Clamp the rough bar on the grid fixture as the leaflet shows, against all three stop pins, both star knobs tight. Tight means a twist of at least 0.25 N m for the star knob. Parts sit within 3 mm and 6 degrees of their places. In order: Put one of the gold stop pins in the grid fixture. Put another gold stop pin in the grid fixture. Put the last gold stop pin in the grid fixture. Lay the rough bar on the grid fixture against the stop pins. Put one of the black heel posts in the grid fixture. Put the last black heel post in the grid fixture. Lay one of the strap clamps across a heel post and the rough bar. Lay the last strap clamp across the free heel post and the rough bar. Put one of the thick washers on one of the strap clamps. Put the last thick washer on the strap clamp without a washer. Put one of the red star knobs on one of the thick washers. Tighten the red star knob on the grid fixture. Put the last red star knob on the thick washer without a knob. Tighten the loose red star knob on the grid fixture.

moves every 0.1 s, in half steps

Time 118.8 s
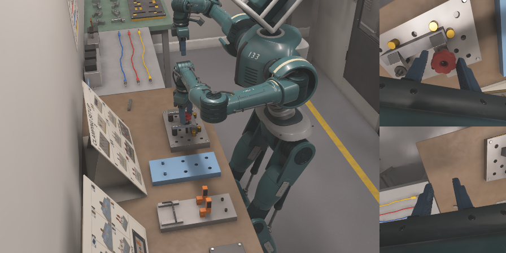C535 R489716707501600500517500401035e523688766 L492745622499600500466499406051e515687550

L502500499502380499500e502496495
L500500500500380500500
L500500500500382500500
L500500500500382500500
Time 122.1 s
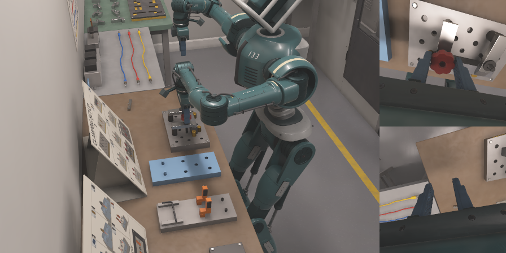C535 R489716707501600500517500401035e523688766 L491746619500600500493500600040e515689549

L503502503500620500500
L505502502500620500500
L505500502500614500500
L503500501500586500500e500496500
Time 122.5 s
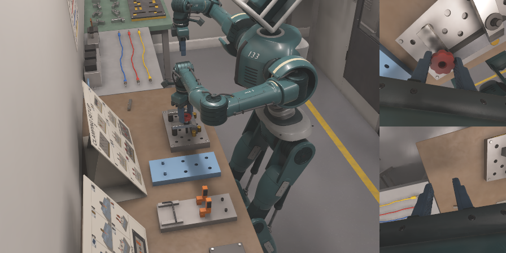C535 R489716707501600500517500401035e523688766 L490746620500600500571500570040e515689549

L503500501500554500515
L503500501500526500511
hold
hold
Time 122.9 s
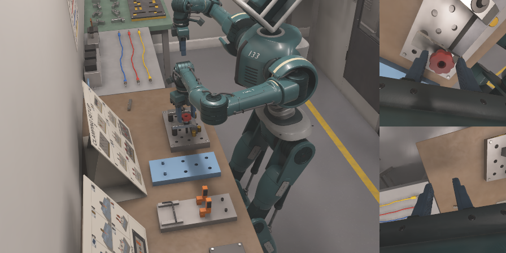C535 R489716707501600500517500401035e523688766 L490746620501600500587500550051e515689549

L500500500500490500500
L500500500500450500500
L500500500500408500500
L500500500500386500500e501496497
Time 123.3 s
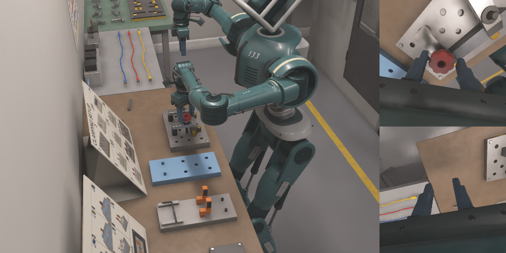C535 R489716707501600500517500401035e523688766 L491746620501600500564500577051e515689549

L500500500500382500500
L500500500500380500500
L500500500500380500500
L502500499499380498500e501494497
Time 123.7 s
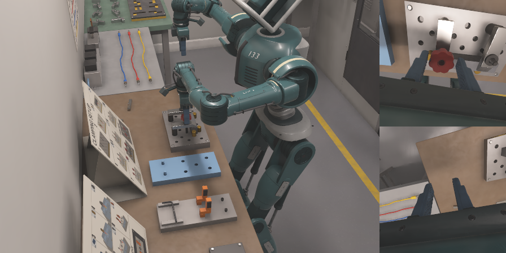C535 R489716707501600500517500401035e523688766 L492746619500600501482499598051e515689549

L502500499499382498500
L500500500500382500500
L498500501500380500500
L499500498500380500500e501496497
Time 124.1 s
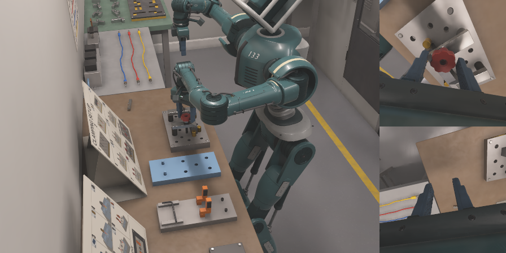C535 R489716707501600500517500401035e523688766 L493746620500600501413500550051e515689549

L500500500500382500500
L500500500500382500500
L501502502499380498500e499496503
L500502500499380498500
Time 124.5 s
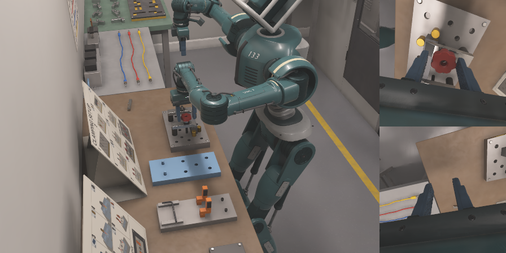C535 R489716707501600500517500401035e523688766 L494746621500600501406500465051e515688549

L500500500500382500500
L499500498500382500500
L499500498500380500500e501496497
L498500501500380500500
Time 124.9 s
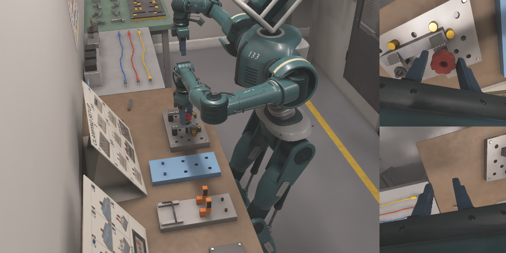C535 R489716707501600500517500401035e523688766 L493746622500600500467500406051e515688549

L498500501500380500500
L500500500500382500500e501496497
L500500500500382500500
L500500500500380500500
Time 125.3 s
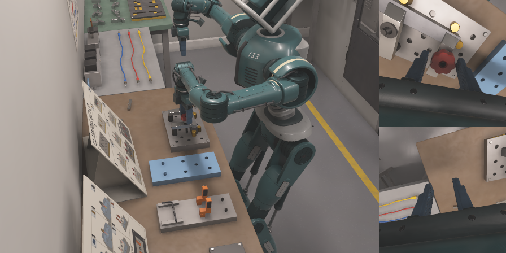C535 R489716707501600500517500401035e523688766 L491746622500600500551500414051e515687549

L500500500500386500500e500498500
L500500500500414500500
L500498500500448500479
L500498500500476500500
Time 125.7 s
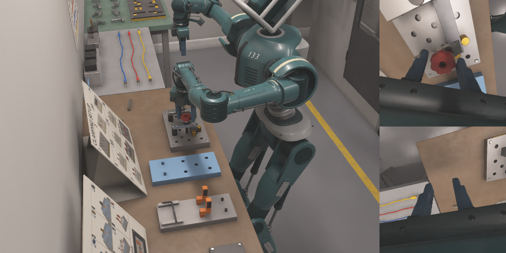C535 R489716707501600500517500401035e523688766 L490746621500600499592500461047e515687550

L500500500
hold
hold
hold
L500500500500548500500
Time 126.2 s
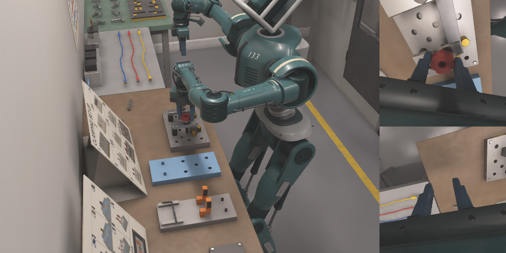C535 R489716707501600500517500401035e523688766 L490746621500600499593500464040e515687550

L500500500500598500500e500500500
L500502500500618500500
L499502503500618500500
L499502503500618500500e500498500
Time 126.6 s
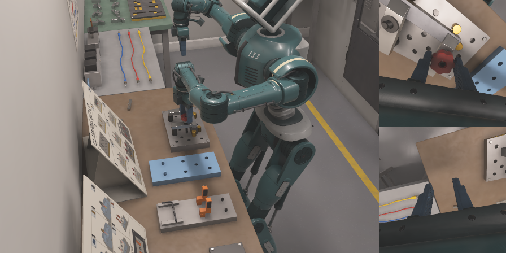C535 R489716707501600500517500401035e523688766 L491746622500600499541500409040e515687549

L499502503500620500500
L499500503500620500500
L499500503500620500500
L499500503500620500500
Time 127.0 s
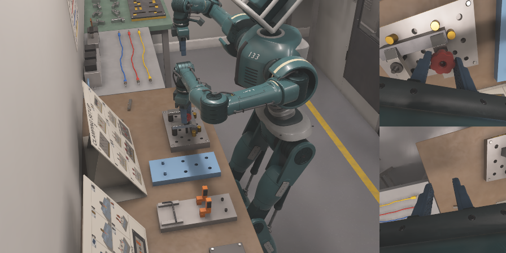C535 R489716707501600500517500401035e523688766 L493746622499600500457500410040e515688549

L499500503500620500500e500496500
L499502503500620500500
L499502504500620500500
L499502504500618500500
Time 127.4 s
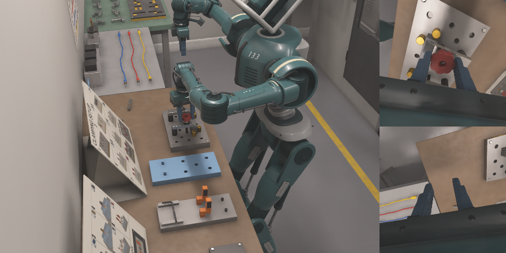C535 R489716707501600500517500401035e523688766 L493746620500600500403500476040e515688549

L499500504500620500500
L501502504500620500500e499500503
L501502504500620500500
L501502504500620500500
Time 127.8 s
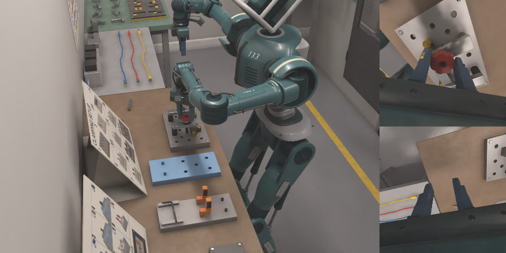C535 R489716707501600500517500401035e523688766 L493746619500600500419500559040e515688549

L503502503500620500500
L503502503500620500500e500498500
L503502503500620500500
L503502503500620500500
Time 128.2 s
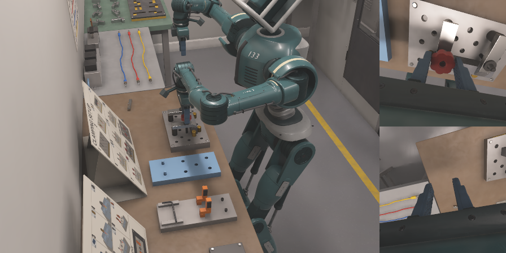C535 R489716707501600500517500401035e523688766 L491746619500600500493500600040e515688549

L503502503499620498500
L503502503499620498500e499500503
L503502501500614500500
L503502501500586500500
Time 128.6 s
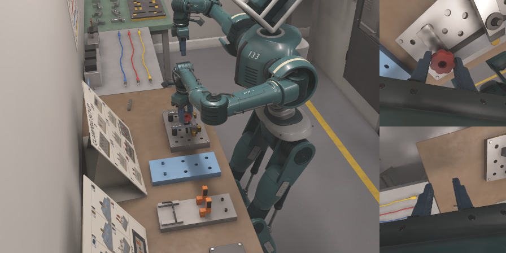C535 R489716707501600500517500401035e523688766 L490746619500600500571500570040e515689549

L503502501500552500514
L503502501500524500511
hold
hold
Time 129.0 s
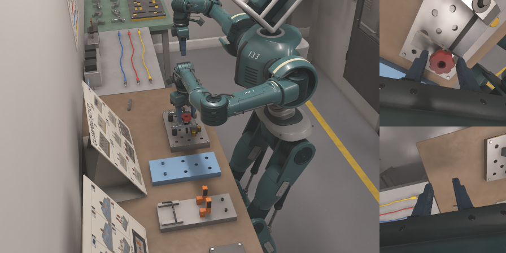C535 R489716707501600500517500401035e523688766 L490746620500600500586500551051e515689549

L500500500500492500500
L500500500500452500500
L500500500500408500500e500494500
L500500500500386500500
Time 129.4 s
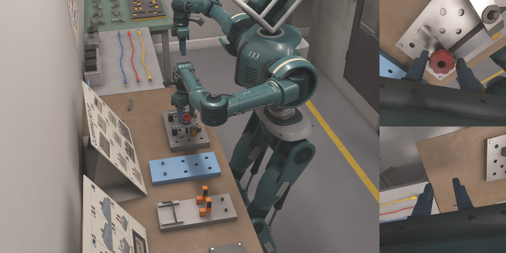C535 R489716707501600500517500401035e523688766 L491746620500600500564500577051e515689549

L499498498500380500500
L499498498500380500500e501498497
L497500499499380498500
L498502501499382498500
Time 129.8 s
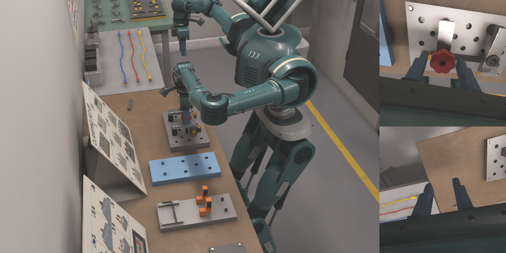C535 R489716707501600500517500401035e523688766 L492746619500600500482500598051e515689549

L499502503500382500500e500496500
L501500502500380500500
L502498499500380500500
L500498500500380500500
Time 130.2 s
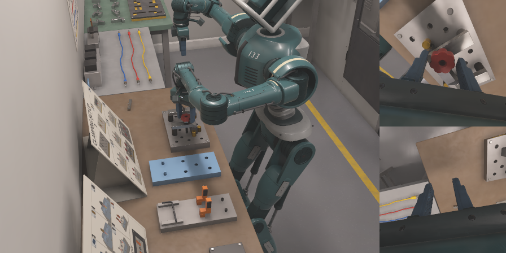C535 R489716707501600500517500401035e523688766 L493746620500600501413500549051e515689549

L500500500500382500500e500496500
L500500500500382500500
L500500500500380500500
L500500500500380500500e500496500
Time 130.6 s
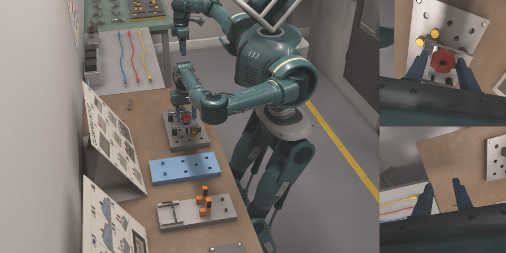C535 R489716707501600500517500401035e523688766 L493746621499600501406500465051e515688549

L500498500499382498500
L500498500500382500500
L500500500500380500500e501496497
L500500500500380500500
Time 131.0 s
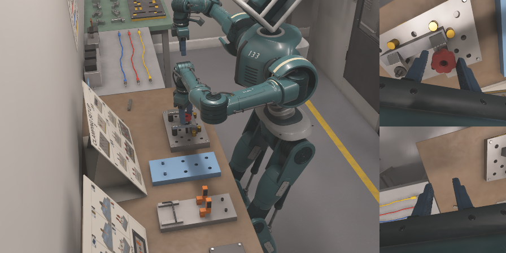C535 R489716707501600500517500401035e523688766 L492746622499600500467500406051e515688550

L500500500500380500500
L500502500500382500500e501496497
L499502498500382500500
L499500498500380500500
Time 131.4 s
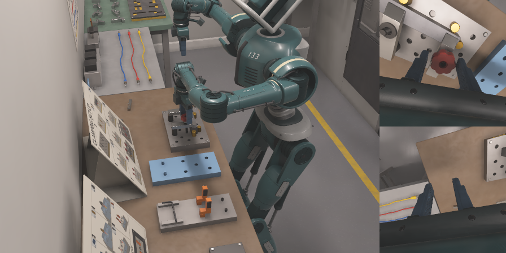C535 R489716707501600500517500401035e523688766 L491746622500600499551499414051e515687550

L500500500500386500500
L500500500500414500500
L501500502500448500479e500494500
L500500500500476500500
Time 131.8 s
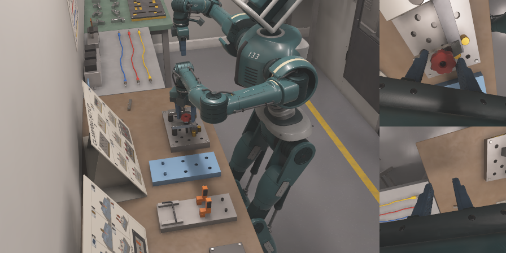C535 R489716707501600500517500401035e523688766 L490746621500600499592499461051e515687550

hold
L500500500
hold
hold
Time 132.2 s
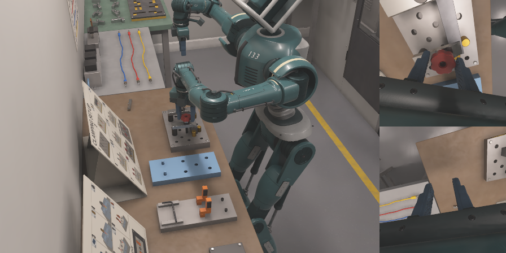C535 R489716707501600500517500401035e523688766 L490746621500600499593499464042e515686550

hold
hold
hold
hold
L500500500501548502500
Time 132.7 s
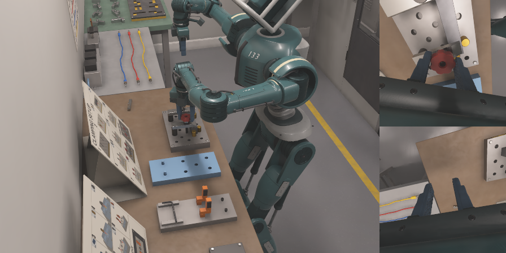C535 R489716707501600500517500401035e523688766 L490746621500600499592499461040e515687550

L501500502501596502500
L499500503500618500500
L499500503502618499500e500500500
L499500503502620499500
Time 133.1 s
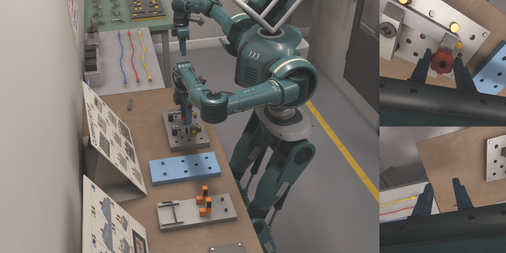C535 R489716707501600500517500401035e523688766 L491746622500600499532499405040e515687550

L499500503502620499500
L499500503502620499500
L499500503502618499500e501498497
L499500503502618499500
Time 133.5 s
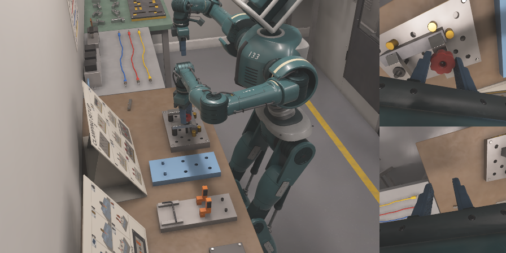C535 R489716707501600500517500401035e523688766 L493746622499600500448499415040e515688549

L499500504502620499500
L499500504502620499500
L499500504502620499500e500500500
L499500504502620499500
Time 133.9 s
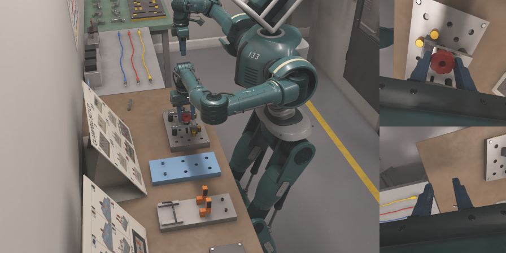C535 R489716707501600500517500401035e523688766 L493746620499600500401499486040e515688549

L501500504500620500500
L501500504499620498500
L501500504499620498500e499498503
L501500504499618498500
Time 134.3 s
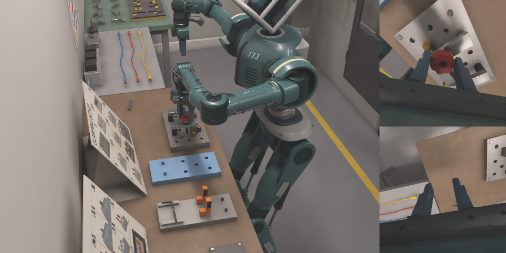C535 R489716707501600500517500401035e523688766 L493746619500600500426499567040e515688549

L501498504499618498500
L501498504499620498500
L501498504499620498500e499496503
L501500504499620498500
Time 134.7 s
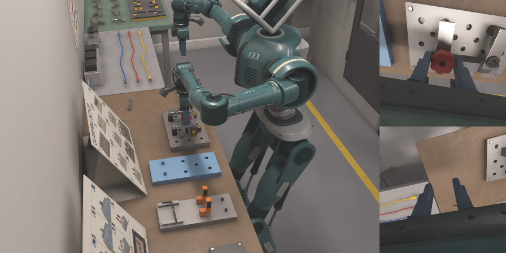C535 R489716707501600500517500401035e523688766 L491746619500600501504499600040e515689549

L501500504500620500500
L501500504500620500500
L501500504500614500500e499496503
L501500504500586500500
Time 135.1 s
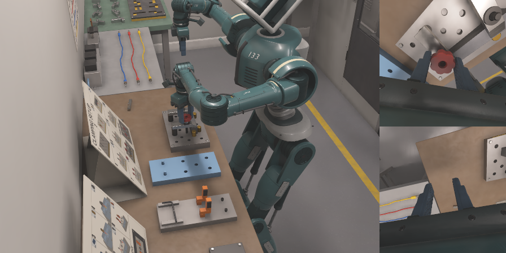C535 R489716707501600500517500401035e523688766 L490746620501600500576499564040e515689549

L501500504500552500515
L501500502500524500510
L500500500498508501500
hold
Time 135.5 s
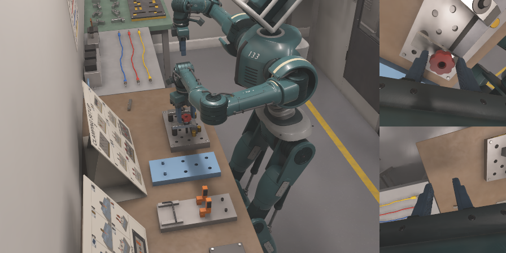C535 R489716707501600500517500401035e523688766 L490746620500600500586500551050e515689550

L500500500500492500500
L500500500500452500500
L502500499500408500500
L502500499500386500500e501500497
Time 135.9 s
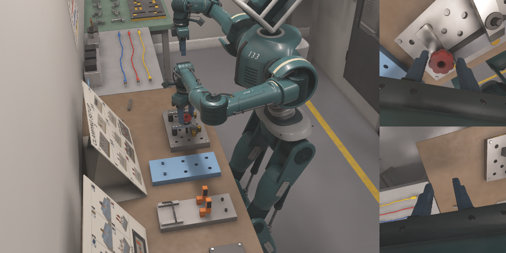C535 R489716707501600500517500401035e523688766 L491746620501600500556500583050e515689550

L500500500500380500500
L500500500500380500500e500496500
L500500500500382500500
L499500498500382500500
